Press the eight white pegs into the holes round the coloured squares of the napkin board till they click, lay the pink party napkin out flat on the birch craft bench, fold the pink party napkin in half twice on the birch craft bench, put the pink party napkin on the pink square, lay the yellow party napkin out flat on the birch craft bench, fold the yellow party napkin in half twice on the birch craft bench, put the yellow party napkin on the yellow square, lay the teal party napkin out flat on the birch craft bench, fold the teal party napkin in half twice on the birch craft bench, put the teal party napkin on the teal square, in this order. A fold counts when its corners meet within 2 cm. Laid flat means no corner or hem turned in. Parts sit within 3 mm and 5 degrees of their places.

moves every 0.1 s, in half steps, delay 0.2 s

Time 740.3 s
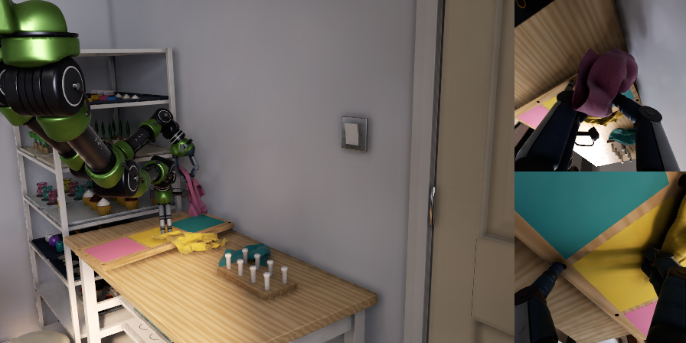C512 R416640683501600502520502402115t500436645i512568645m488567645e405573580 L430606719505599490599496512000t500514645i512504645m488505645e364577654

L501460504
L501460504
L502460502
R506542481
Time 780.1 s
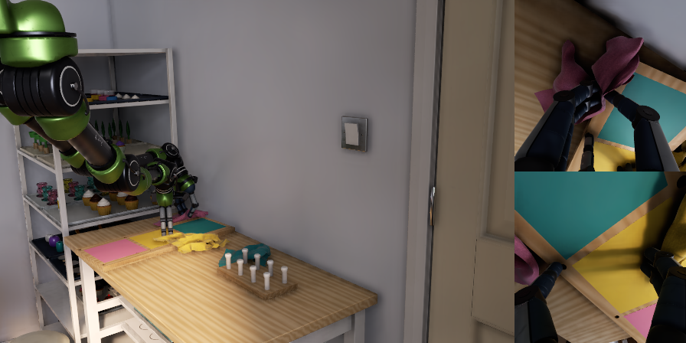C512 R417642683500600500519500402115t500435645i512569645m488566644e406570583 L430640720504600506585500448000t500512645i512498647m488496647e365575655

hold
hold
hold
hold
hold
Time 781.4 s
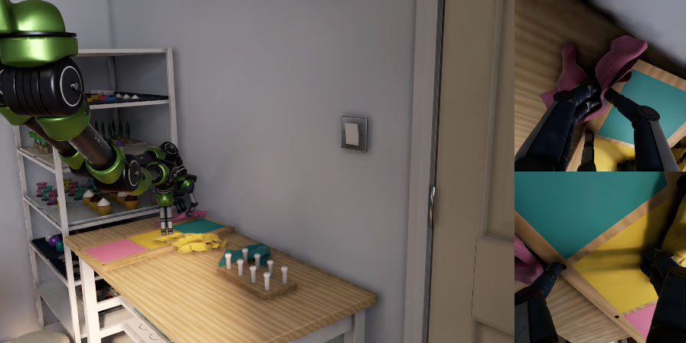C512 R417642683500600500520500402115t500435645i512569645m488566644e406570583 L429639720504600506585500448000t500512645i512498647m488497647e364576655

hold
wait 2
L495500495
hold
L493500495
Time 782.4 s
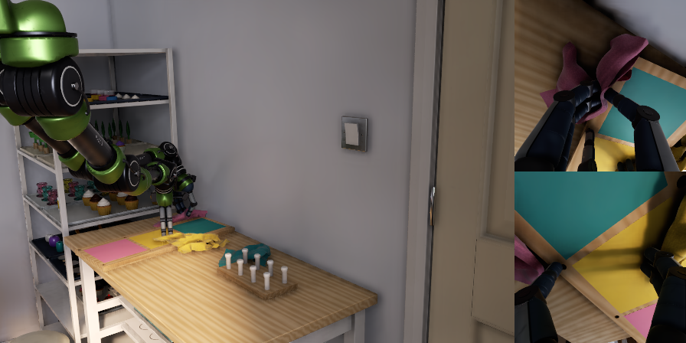C512 R417642683500600500520500402115t500435645i512569645m488566644e405570583 L429639719504600506585500448000t500512645i512498647m488498647e363577654

L491500496
hold
hold
hold
L489500494
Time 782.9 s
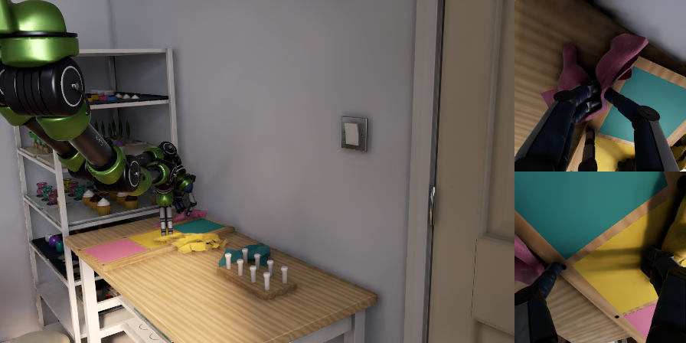C512 R417642683500600500520500402115t500435645i512569645m488566644e405570582 L428639719504600506585500448000t500512645i512498647m488498647e363578653

L487500493
L487500493
L487498493
L485498493
L483498493
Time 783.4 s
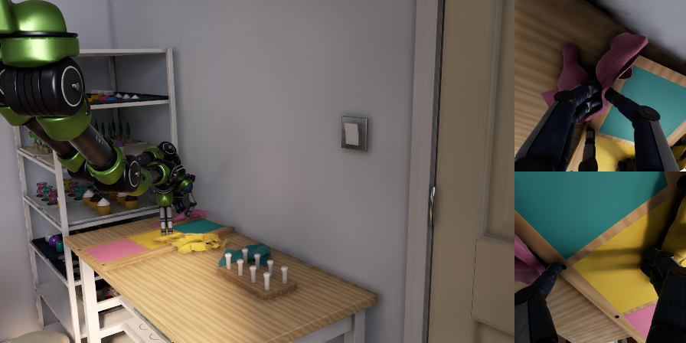C512 R417642683500600500520500402115t500435645i512569645m488566644e405570582 L428639719504600506585500448000t500513645i512499647m488498647e363578653

hold
R502544482
hold
hold
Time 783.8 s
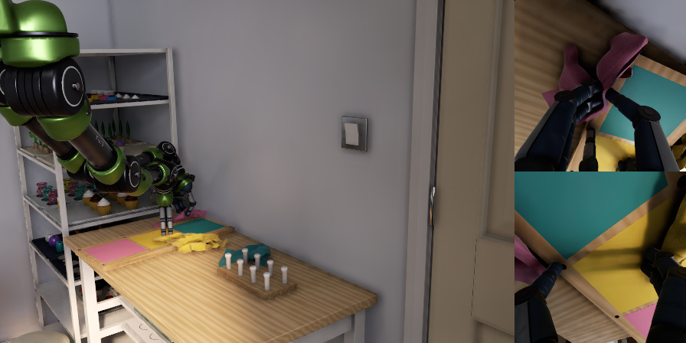C512 R417642683500600500520500402115t500435645i512569645m488566644e405570582 L428638718505600507585500448000t500513645i512500647m488499646e362579652

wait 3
L485500493
L484498491
hold
L482498490
L485500493m500525484
L485500493
hold
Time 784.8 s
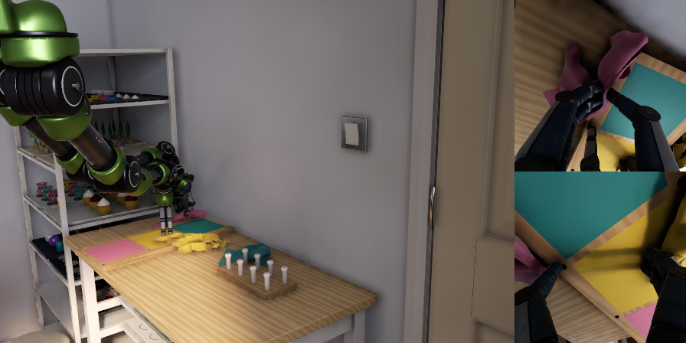C512 R417642683500600500520500402115t500435645i512569645m488566644e405570582 L427638718504600506585500448000t500514645i512501647m488499646e361580652

Lt500466479
R500500500500500500500 L498500500500500500500
hold
R500500500
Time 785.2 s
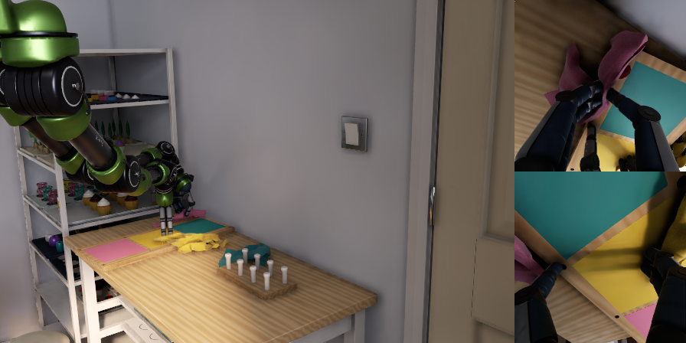C512 R417642683500600500520500402115t500435645i512569645m488566644e405570582 L427638718504600506585500448000t500514645i512501646m488499646e361580651

hold
hold
hold
Rm500498501
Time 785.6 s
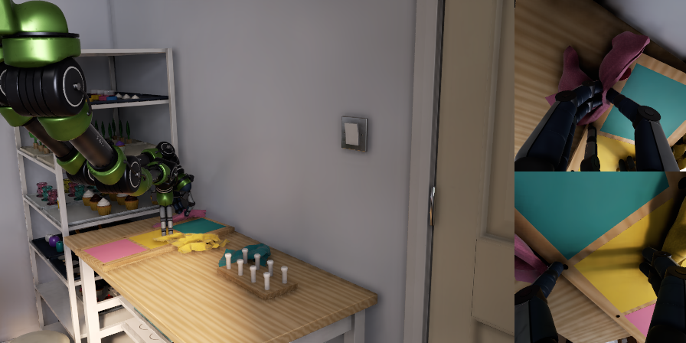C512 R417642684500600500520500402112t500436645i512566646m488564646e405571582 L427638718504600506585499448000t500514645i512501646m488500646e361580651

hold
L496498499
L499496504
L500496508
L500498510
L500498508
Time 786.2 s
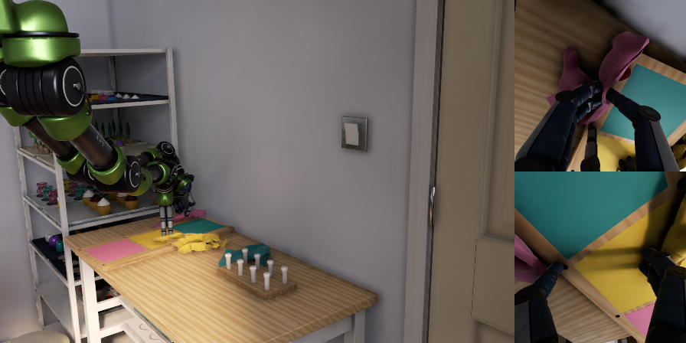C512 R417642684500600500520500402112t500436645i512565646m488564646e405570582 L427638719504600506585500448000t500513645i512501646m488500646e362580652

hold
hold
hold
hold
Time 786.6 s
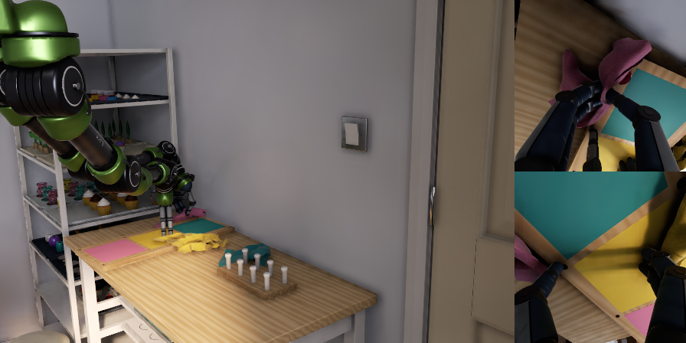C512 R417642684500600500520500402111t500436645i512565646m488564646e405570582 L427638720504600506585500448000t500513645i512501646m488500646e362578654

hold
hold
L497498495
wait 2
L498496498
hold
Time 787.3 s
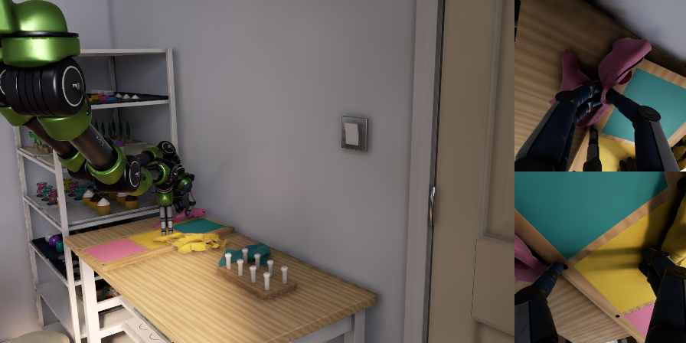C512 R417642684500600500520500402111t500436645i512565646m488564646e405570582 L427638720504600506585500448000t500513645i512501646m488500646e362578653

hold
Lt500469481i500522485m500522486
Lt500488494i500501497m500501497
Lt500521502i500466503m500467503
Lt500540501i500450501m500451501
Lt500546500i500452500m500454500
L498498498t500528499i500468498m500469498
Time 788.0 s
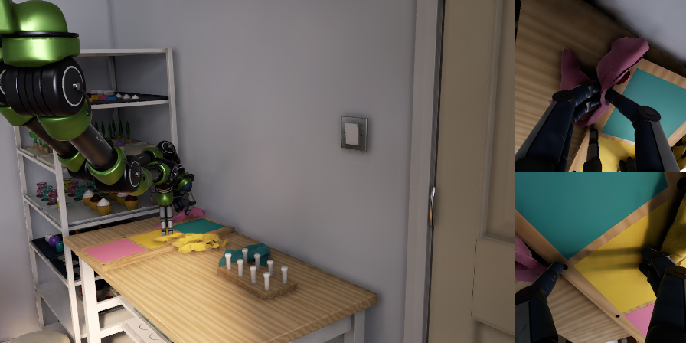C512 R417642684500600500520500402111t500436645i512565646m488564646e405570582 L427638720504600506585500448001t500513644i512496646m488494646e362578654

Lt500510499i500486498m500486498
Lm500495499
Lt500499500
hold
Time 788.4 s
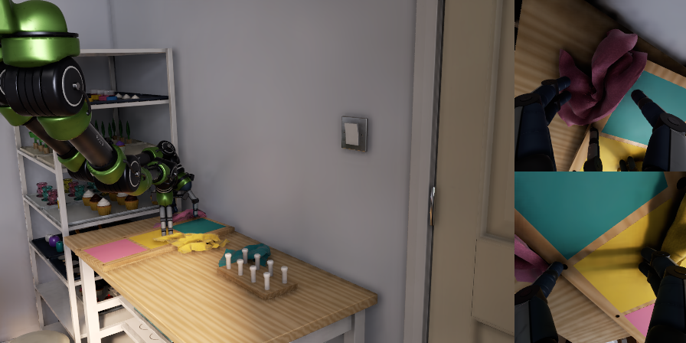C512 R417642684500600500520500402111t500436645i512565646m488564646e405570582 L427638720504600506585500448090t500555645i512448647m488448647e362578653

hold
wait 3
L500492498
L500478502500498500500
L497460505498494502500
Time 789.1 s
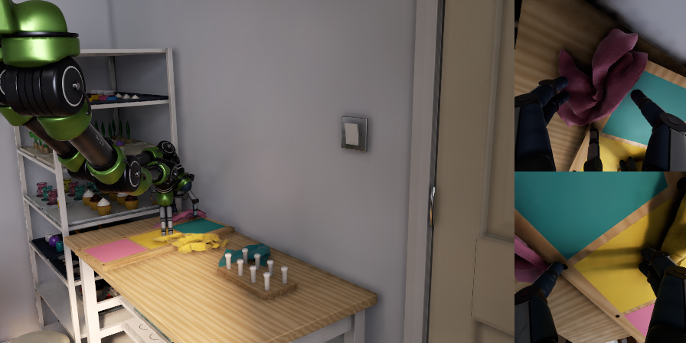C512 R417642684500600500520500402111t500436645i512565646m488564646e405570582 L427638720504600506585500448090t500554646i512447647m488447646e362578654

L489444506495488503500
L476440506495484503500
L465446501495478503500
L455458499493474503500
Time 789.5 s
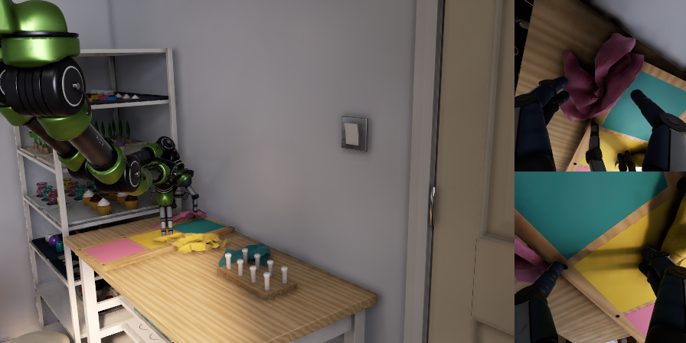C512 R417642684500600500520500402111t500436645i512565646m488564646e405570582 L427633721503600505587500451090t500554646i512447647m488447646e362578654

L448468496493470503500
L442474493493470503500
L441482488495470503500
L442488486498468502500
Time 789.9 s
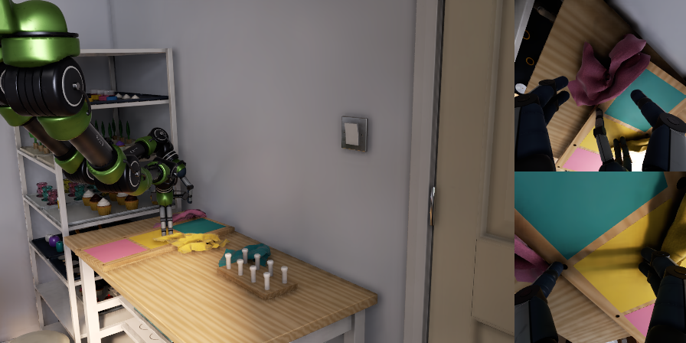C512 R417642684500600500520500402111t500436645i512565646m488564646e405570582 L420625722502600502593499463090t500554646i512447647m488447646e359580653

L443498480500468502500
L447504477500470502500
L453506479500474502500
L465506483500482500500
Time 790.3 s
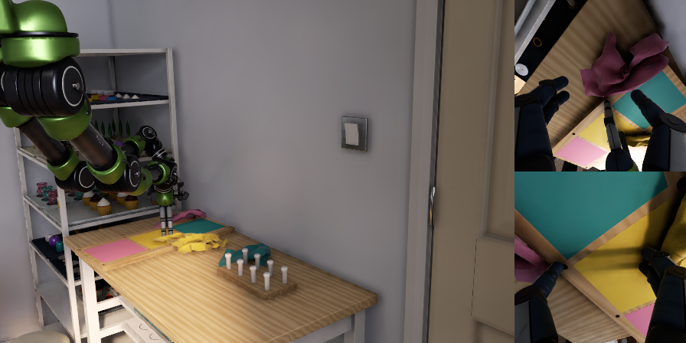C512 R417642684500600500520500402111t500436645i512565646m488564646e405570582 L410623720500600500598500481090t500554646i512447647m488447646e353586648

L480502490500490500500
L491500494
hold
hold
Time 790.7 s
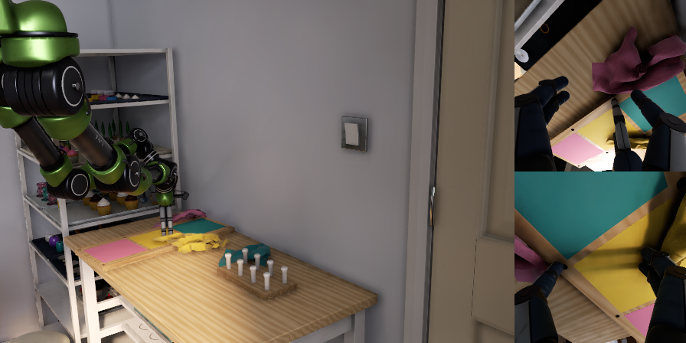C512 R417642684500600500520500402111t500436645i512565646m488564646e405570582 L404624717500600500600500493090t500554646i512447647m488447646e348590643

hold
L513500509504500503500t500494500i500505500m500506500
L526502522507502505500t500488500i500511500m500512500
L544504535513504509500t500488500i500512500m500512500
L555508543516506511500t500488500i500512500m500512500
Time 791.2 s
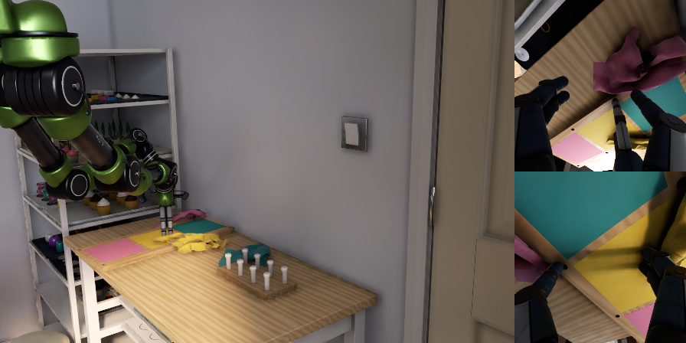C512 R417642684500600500520500402111t500436645i512565646m488564646e405570582 L404624717500600500600500493088t500553646i512448647m488448646e349590643

L558514548516508511500t500497500i500502500m500503500
L555520550514510511500t500485498i500511499m500512499
L546522544511510508500t500499500i500501500m500501500
L534518533509508508500t500485497i500512498m500512498
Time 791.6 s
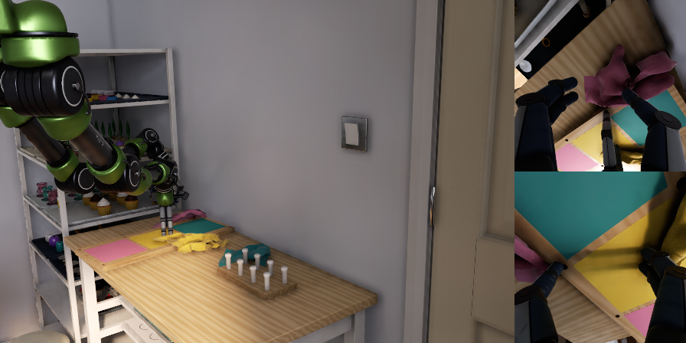C512 R417642684500600500520500402111t500436645i512565646m488564646e405570582 L412626724494600508599507491062t500540646i512460647m488461646e355585648

L521510518t500503500i500501500m500499500
L509504508
Lt500507501i500497501m500496501
hold
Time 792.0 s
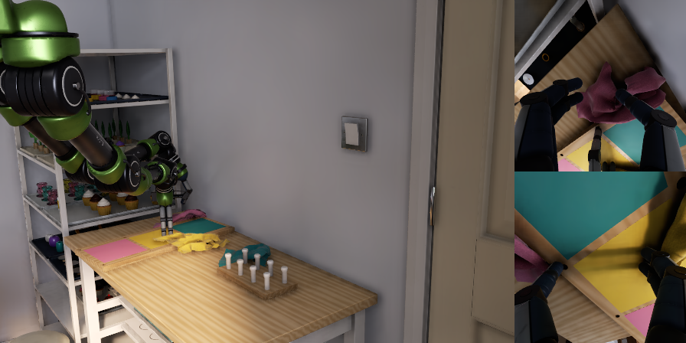C512 R417642684500600500520500402111t500436645i512565646m488564646e405570582 L418630731489599513598513487044t500530644i512468646m488469645e361579653

hold
hold
R499496496
R499490496
R497484495
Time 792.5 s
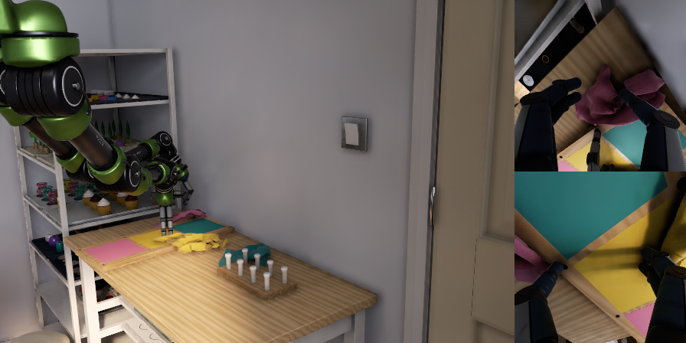C512 R417642684500600500520500402111t500436645i512565646m488564646e405570582 L418630732489599513598513486054t500537645i512465647m488465646e361579653

R499482496t500499500
R499484496t500499500
hold
hold
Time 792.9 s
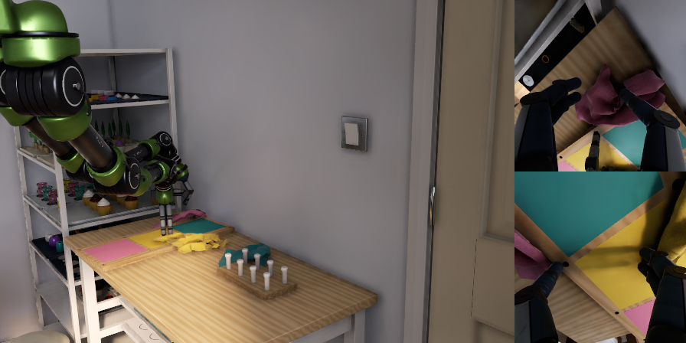C512 R416640683500600500520500402110t500436646i512563647m488563647e405571581 L418630732489599513598513486054t500537645i512465647m488465646e361579653

hold
hold
R499498496 L498508498500500498500t500498500i500502500m500502500
Rt500501500 L498520500t500490499i500508499m500508499
R497500493 L498534500498500498500t500496500i500503500m500503500
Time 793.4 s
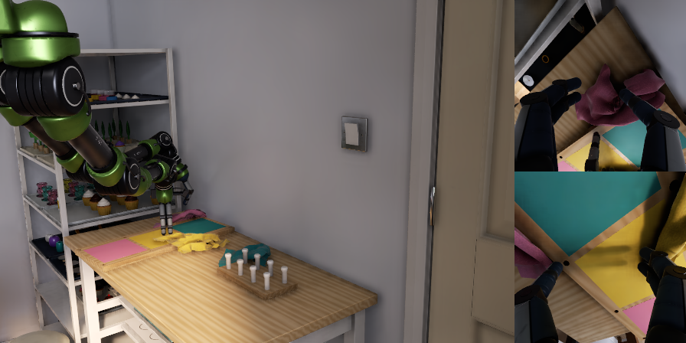C512 R417639683500600500520500402111t500435646i512563647m488563647e405572581 L418630732489599513598513486054t500537645i512465647m488465646e361579653

R498500491 L498542500496500497500t500488498i500510498m500510499
R498500491 L496548499497500495500t500504501i500497501m500497501
R498498491500498500500 L496550499497500495500
R498498491 L496542497497500495500i500495501
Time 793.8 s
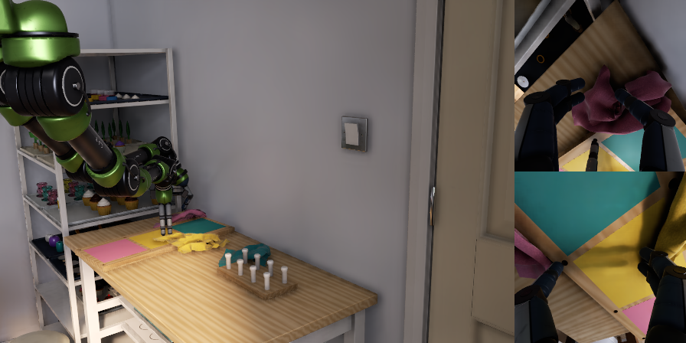C512 R416640683500600500520500402110t500436646i512563647m488563647e405572581 L418636732491599512598511486039t500528644i512472646m488472646e360579654

L497532495
L499518496t500501500m500499500
hold
hold
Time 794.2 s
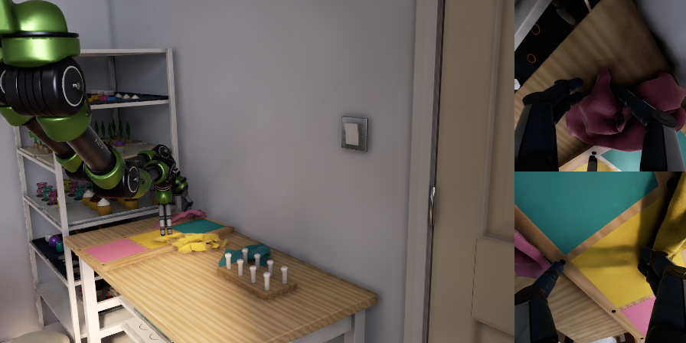C512 R416640682500600500520500402110t500436646i512563647m488563647e405573580 L418643732493599510599509486050t500534646i512468647m488467647e360578655

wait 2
L499500496
L499502496
L499502496
L499502496
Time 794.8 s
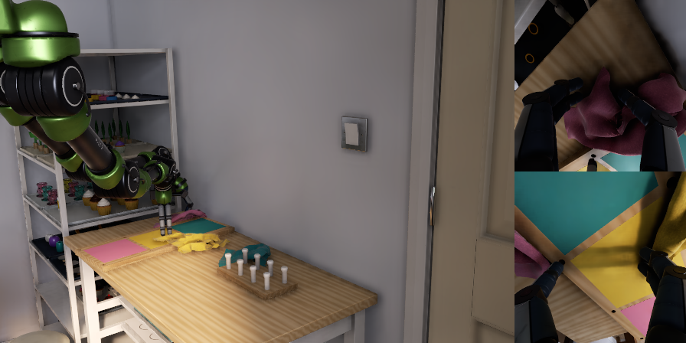C512 R416640682500600500520500402110t500436646i512563647m488563647e405573580 L418644732493599510599508486050t500534646i512468647m488467647e360578655

L497504495
L497504495
L497504495
L498498498
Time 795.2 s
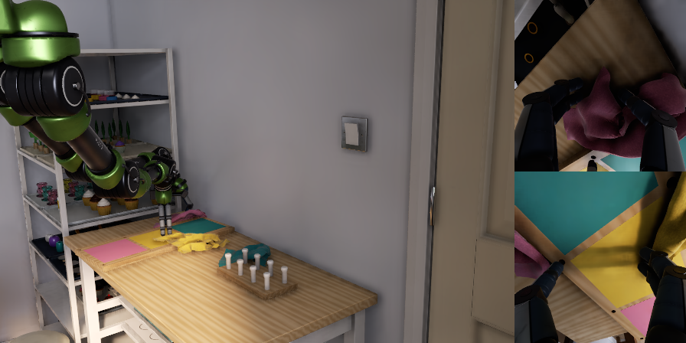C512 R416640682500600500520500402110t500436646i512563647m488563647e405573580 L418645732493599510599508486050t500534645i512468647m488467647e360579654

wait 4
Lt500499500
Lt500498500i500502500m500502500
Lt500495500i500505500m500505500
hold
Lt500495500i500505500m500506500
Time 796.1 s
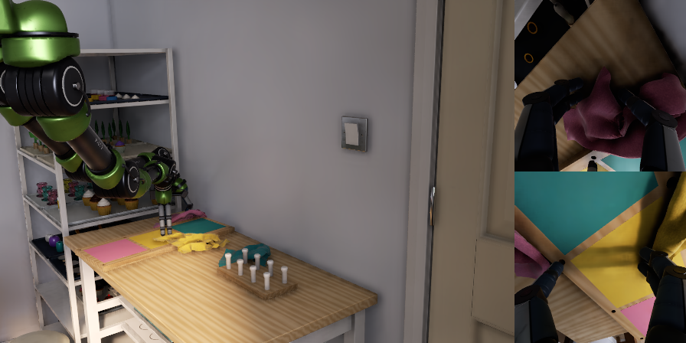C512 R416640682500600500520500402110t500436646i512563647m488563647e405573580 L418645732493599510599508486049t500534645i512468647m488467647e360579654

Lt500495500i500506500m500506500
Lt500495500i500506500m500506500
Lt500495500i500506500m500506500
Lt500495500i500506500m500506500
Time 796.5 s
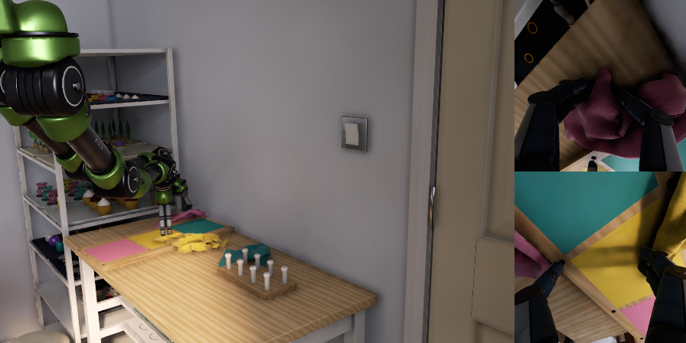C512 R416640682500600500520500402110t500436646i512563647m488563647e405573580 L418645732493599510599508486036t500528645i512475647m488474647e360579654

Lt500495500i500506500m500506500
Lt500495500i500506500m500506500
Lt500495500i500506500m500506500
Lt500495500i500506500m500506500
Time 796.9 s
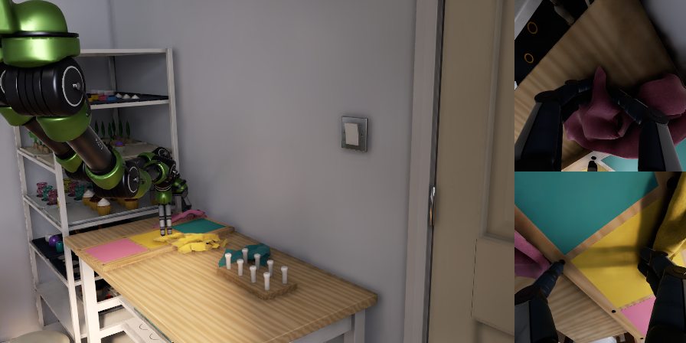C512 R416640682500600500521500402110t500436646i512563647m488563647e405573580 L417645732493599510599508486024t500522645i512481647m488481647e360579654

Lt500495500i500506500m500506500
Lt500495500i500506500m500506500
Lt500495500i500506500m500506500
Lt500495500i500506500m500506500
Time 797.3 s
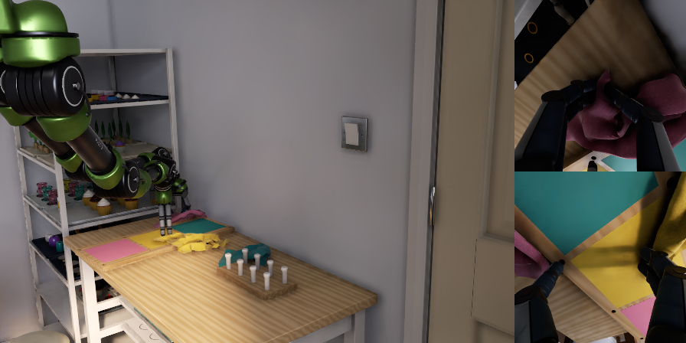C512 R416640682500600500520500402110t500436646i512563647m488563647e405573580 L417645732493599510599508486011t500516645i512488647m488487647e360579654

Lt500495500i500506499m500506499
Lt500495500i500506499m500506499
Lt500495500i500506500m500506500
Lt500494500
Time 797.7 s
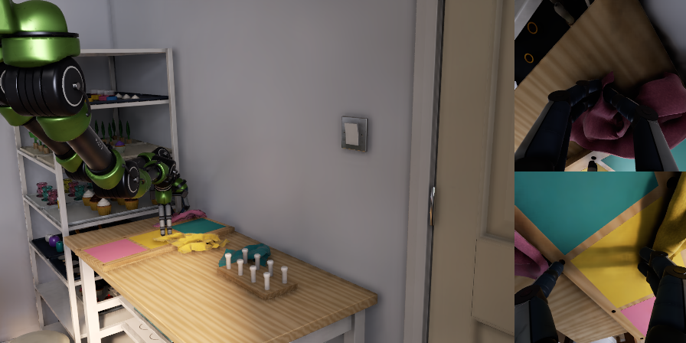C512 R416640682500600500520500402110t500436646i512563647m488563647e405573580 L418645732493599510599508486000t500511646i512494647m488494647e360579654

Lt500495498i500504498m500504498
Lt500481490i500515492m500515492
Lt500469481i500525486m500525486
Lt500464476i500529482m500529482
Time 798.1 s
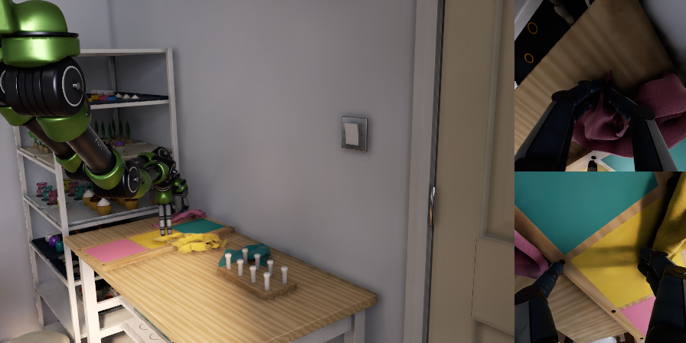C512 R416640682500600500520500402110t500436646i512563647m488563647e405573580 L418645732493599510599508486000t500511647i512495648m488495648e360579654

Lt500466477
Li500528483m500528483
hold
L498496498
